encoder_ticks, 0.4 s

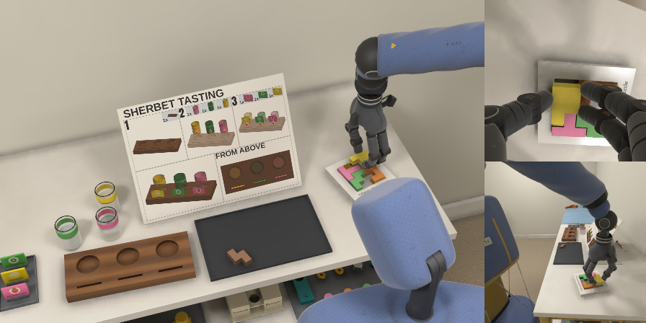R joints 129 15 -128 102 -57 31 -36, 753 -22 56, -1 0 -100, -87 -49 1, 31, tips 0 -26 176, 15 27 178, -15 27 178. Torso joints 455. Base. Camera -583 230 1389, 70 4 -71, 0 -100 -5
3511,2220,594,3212,1401,2405,1644,31,0,-26,176,15,27,178,-15,27,178,455,0,0,2048

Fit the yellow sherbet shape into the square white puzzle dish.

3508,2220,594,3213,1402,2403,1643,16,0,-19,175,15,22,176,-15,23,177,455,0,0,2048
